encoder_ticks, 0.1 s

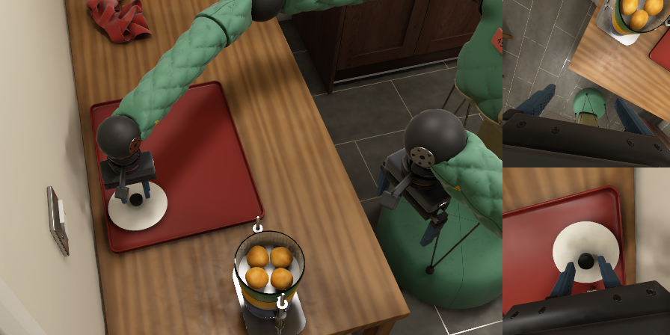R joints 90 24 -93 52 -89 86 -47, 1050 -228 51, 1 0 -100, 96 -26 1, 42. L joints 85 46 -60 112 97 -115 66, 694 217 288, 0 0 -100, 0 -100 0, 110. Torso joints 590. Camera 1200 533 1153, -31 -50 -81, -86 52 0
3067,2323,990,2642,1038,3030,1517,42,3018,2576,1362,3324,3147,735,2801,110,590

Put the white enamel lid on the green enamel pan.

3063,2322,989,2641,1037,3026,1517,42,3018,2576,1362,3324,3147,735,2801,110,590
